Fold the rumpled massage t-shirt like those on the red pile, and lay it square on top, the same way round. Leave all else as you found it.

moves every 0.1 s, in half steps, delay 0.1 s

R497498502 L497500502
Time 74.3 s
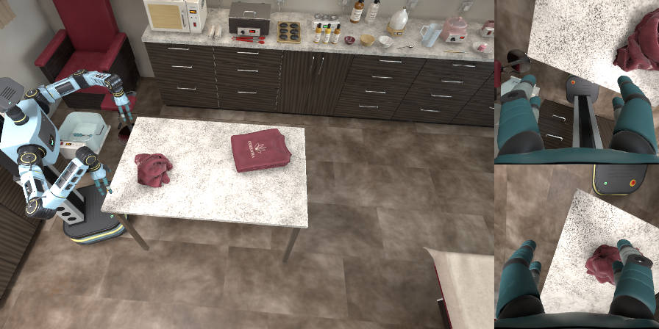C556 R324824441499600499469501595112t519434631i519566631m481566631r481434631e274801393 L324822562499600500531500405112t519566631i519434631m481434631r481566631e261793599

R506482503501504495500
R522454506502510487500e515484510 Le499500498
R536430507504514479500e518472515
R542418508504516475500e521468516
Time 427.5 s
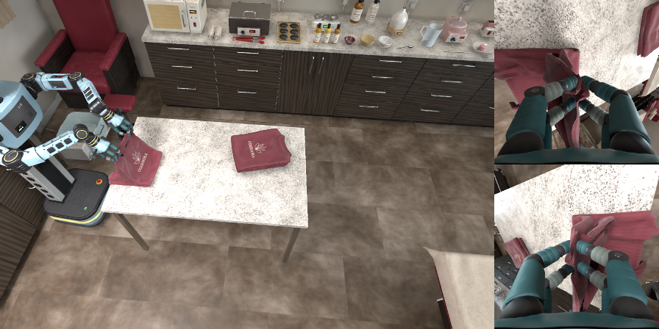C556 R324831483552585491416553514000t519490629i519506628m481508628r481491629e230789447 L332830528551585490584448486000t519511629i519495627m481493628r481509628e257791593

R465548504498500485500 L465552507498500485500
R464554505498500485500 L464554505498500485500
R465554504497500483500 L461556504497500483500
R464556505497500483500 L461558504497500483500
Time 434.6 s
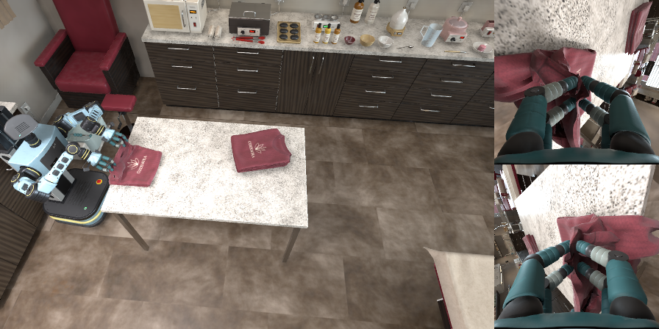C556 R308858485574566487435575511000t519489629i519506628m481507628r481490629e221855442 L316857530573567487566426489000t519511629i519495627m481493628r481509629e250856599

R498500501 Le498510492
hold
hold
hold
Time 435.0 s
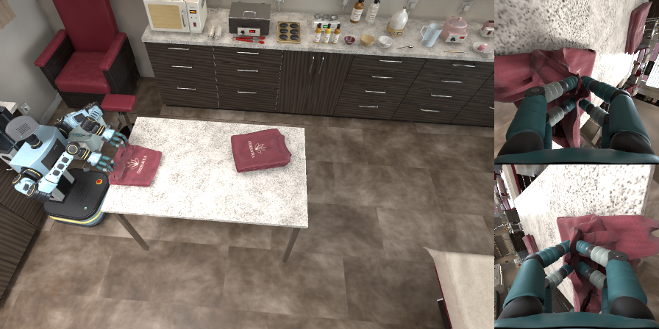C556 R308858485574566487435575511000t519489629i519506628m481507628r481490629e221856443 L316857530573567487566426489000t519511629i519495627m481493628r481509629e250857598

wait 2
R491504501500500496500 L492506502500500496500
R485510502499500491500 L486510504499500491500
R478514501496500486500 L477514504497500488500
R474518503497500483500 L472518504497500483500
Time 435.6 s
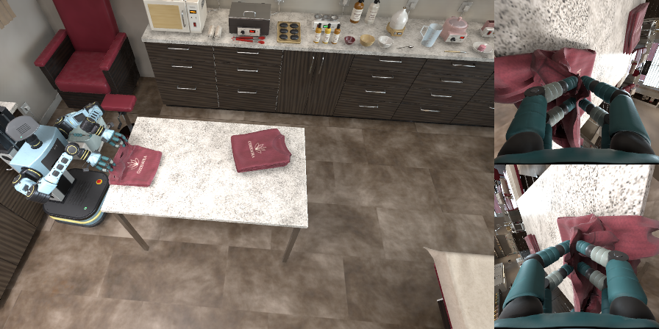C556 R307859485577563486438578511000t519489629i519506627m481507628r481490629e219857440 L314859531576564487563423489000t519511629i519495627m481493628r481509629e250858601

R471522505496500481500 L468520505496500481500
R469526506498500480500 L468524505495500480500
R467528507497500479500 L466526506495500480500
R467530507497500479500 L468530505497500479500
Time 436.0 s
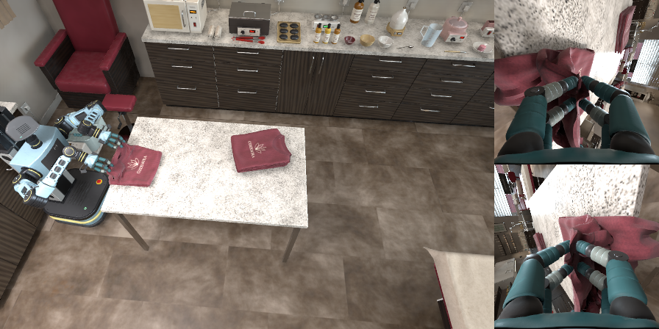C556 R302863486583553485448585509000t519489629i519506627m481507628r481490630e216860434 L309862531583554485554416492000t519511629i519495627m481493628r481509629e250861607

R467532507496500477500r500527483 L468534505496500477500t500482491i500521487
R469534506496500477500 L470536504496500477500
R471536505496500477500 L470538504496500477500
R472536504496500477500 L474536503496500477500
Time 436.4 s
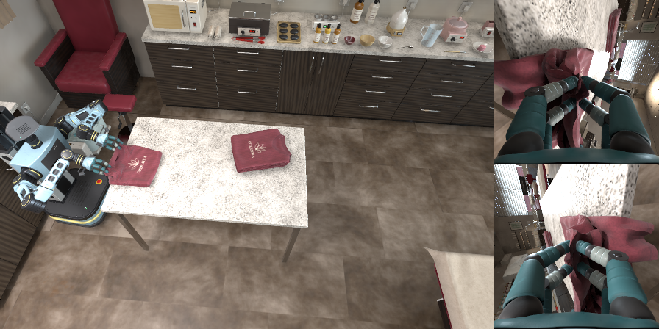C556 R297868487590541484460591507000t519489629i519506627m481507628r481490630e214864429 L305868532589542484542409494000t519511629i519495627m481494628r481509629e250865612

R475536505496500477500i500477486 L477534504496500477500
R479536503496500477500 L479534503497500479500
R481534504495500480500 L480534502498500480500
R482534501496500481500 L482532501498500480500
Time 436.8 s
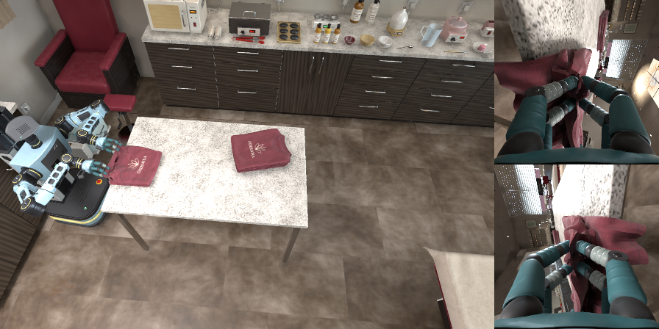C556 R294874487594528483472596505000t519489630i519505627m481507628r481490630e212868426 L301873532594530483529405496000t519512629i519495627m481494628r481509629e250869615

R485528502497500483500 L485530502497500483500
R488524503498500485500 L488524503496500486500
R490516503 L489516502
R494508501
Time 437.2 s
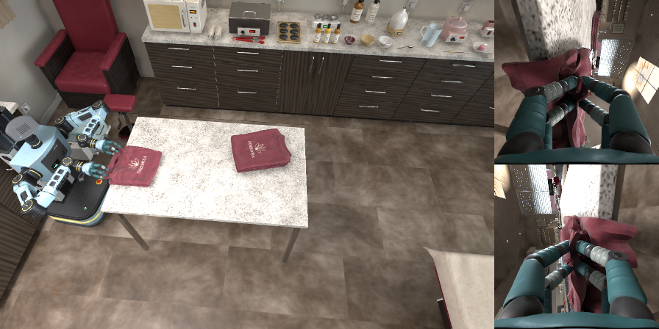C556 R292878488597520483481598504000t519489630i519505627m481507628r481490630e212871425 L299878533596521483521402497000t519512629i519495627m481494628r481509629e251872616

hold
hold
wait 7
R492500502 L494498501
R488500503 L489498502
